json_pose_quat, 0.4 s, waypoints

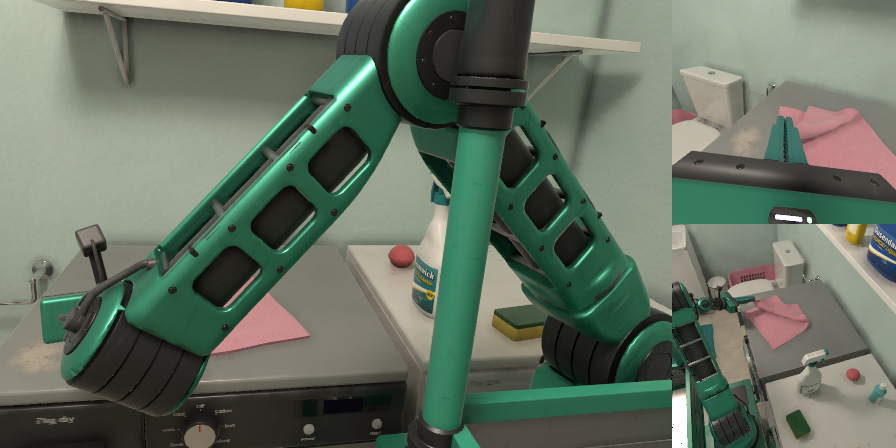R 473 585 946, 91 28 -31, 30 -95 0, 3. Camera -219 408 1266, 94 -21 -28, -20 -98 7
{"arm": {"position": [0.473, 0.585, 0.946], "rotation": [0.089, -0.800, -0.121, -0.581], "gripper": 0.003}}

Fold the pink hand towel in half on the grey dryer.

{"arm": {"position": [0.482, 0.589, 0.971], "rotation": [0.088, -0.800, -0.119, -0.582], "gripper": 0.001}}
